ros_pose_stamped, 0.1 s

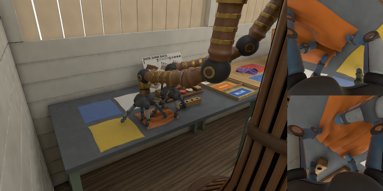R 483 145 18, 0 -1 -100, 100 -8 0, 111, tips 0 -65 178, 127 0 172, 0 66 178, -129 -2 171. L 482 340 17, 0 1 -100, -95 30 0, 82, tips 0 54 178, 135 0 166, 0 -48 177, -137 0 164. Base. Camera -364 844 640, 78 -46 -42, -51 -86 -1
right_pose: {position: {x: 0.4833, y: 0.1450, z: 0.0177}, orientation: {x: 0.736, y: 0.677, z: -0.002, w: 0.003}}
right_gripper: {position: 0.1113}
right_thumb: {thumb_x: 0.0000, thumb_y: -0.0647, thumb_z: 0.1785}
right_index: {index_x: 0.1272, index_y: -0.0002, index_z: 0.1716}
right_middle: {middle_x: -0.0002, middle_y: 0.0662, middle_z: 0.1784}
right_ring: {ring_x: -0.1292, ring_y: -0.0019, ring_z: 0.1706}
left_pose: {position: {x: 0.4818, y: 0.3397, z: 0.0166}, orientation: {x: -0.590, y: 0.807, z: 0.004, w: 0.002}}
left_gripper: {position: 0.0823}
left_thumb: {thumb_x: 0.0000, thumb_y: 0.0540, thumb_z: 0.1778}
left_index: {index_x: 0.1351, index_y: 0.0000, index_z: 0.1664}
left_middle: {middle_x: -0.0003, middle_y: -0.0478, middle_z: 0.1765}
left_ring: {ring_x: -0.1375, ring_y: 0.0000, ring_z: 0.1644}
base: {forward: 0.0000, left: 0.0000, turn_left: 0.000}

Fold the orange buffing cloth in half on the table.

right_pose: {position: {x: 0.4849, y: 0.1449, z: 0.0150}, orientation: {x: 0.734, y: 0.679, z: -0.001, w: 0.004}}
right_gripper: {position: 0.1424}
right_thumb: {thumb_x: 0.0000, thumb_y: -0.0858, thumb_z: 0.1810}
right_index: {index_x: 0.1398, index_y: -0.0002, index_z: 0.1631}
right_middle: {middle_x: -0.0002, middle_y: 0.0883, middle_z: 0.1804}
right_ring: {ring_x: -0.1388, ring_y: 0.0001, ring_z: 0.1636}
left_pose: {position: {x: 0.4815, y: 0.3400, z: 0.0132}, orientation: {x: -0.590, y: 0.807, z: 0.004, w: 0.001}}
left_gripper: {position: 0.1241}
left_thumb: {thumb_x: 0.0000, thumb_y: 0.0733, thumb_z: 0.1792}
left_index: {index_x: 0.1444, index_y: 0.0000, index_z: 0.1586}
left_middle: {middle_x: 0.0002, middle_y: -0.0768, middle_z: 0.1790}
left_ring: {ring_x: -0.1456, ring_y: 0.0000, ring_z: 0.1581}
base: {forward: 0.0001, left: 0.0001, turn_left: 0.000}
